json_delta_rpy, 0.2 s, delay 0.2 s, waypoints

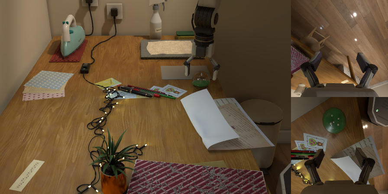R 475 -501 828, 1 0 -100, -39 92 0, 89. L 680 247 989, 0 0 -100, 0 100 0, 96. Camera 1439 154 1366, -63 -61 -48, -70 72 0

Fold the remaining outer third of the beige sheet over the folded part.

{"right": {"position": {"x": -60.5, "y": -39.1, "z": -4.8}, "rotation": {"roll": -0.2, "pitch": 0.5, "yaw": 16.3}, "grip": 0.96}, "left": {"position": {"x": -0.4, "y": 1.3, "z": -0.2}, "rotation": {"roll": 0.0, "pitch": -0.1, "yaw": 0.0}}}
